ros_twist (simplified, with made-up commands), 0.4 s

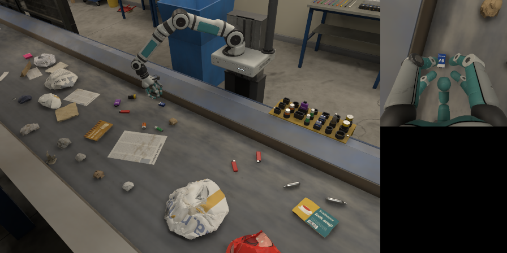R 487 -349 91, -12 40 -91, 78 -52 -33, 35, tips 0 -31 147, 29 -9 147, 14 19 147, 13 -17 93, -23 -8 147. Base. Camera 1477 933 1189, -53 -53 -66, -65 76 -8

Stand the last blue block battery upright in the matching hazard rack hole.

twist: {linear: {x: 0.000, y: -0.051, z: -0.009}, angular: {x: 0.05, y: 0.01, z: -0.20}}
gripper: {position: 0.034}
thumb: {thumb_x: 0.000, thumb_y: 0.000, thumb_z: 0.000}
index: {index_x: 0.000, index_y: 0.000, index_z: 0.000}
middle: {middle_x: 0.000, middle_y: 0.000, middle_z: 0.000}
ring: {ring_x: 0.000, ring_y: 0.000, ring_z: 0.000}
little: {little_x: 0.000, little_y: 0.000, little_z: 0.000}
cmd_vel: {linear: {x: 0.000, y: 0.000}, angular: {z: 0.000}}
